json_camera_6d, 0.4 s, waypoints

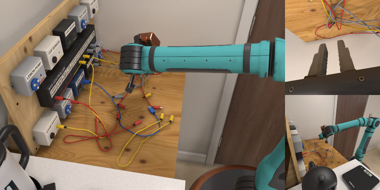R -7 -96 1019, 9 4 100, -99 -7 9, 20. Camera 738, -1 -76 -65
{"arm": {"position": [-0.007, -0.096, 1.019], "rotation": [-0.071, 0.997, -0.037, -0.994, -0.067, 0.088], "gripper": 0.020}}

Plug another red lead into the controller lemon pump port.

{"arm": {"position": [-0.022, -0.005, 0.970], "rotation": [-0.352, 0.929, 0.116, -0.821, -0.366, 0.438], "gripper": 0.020}}
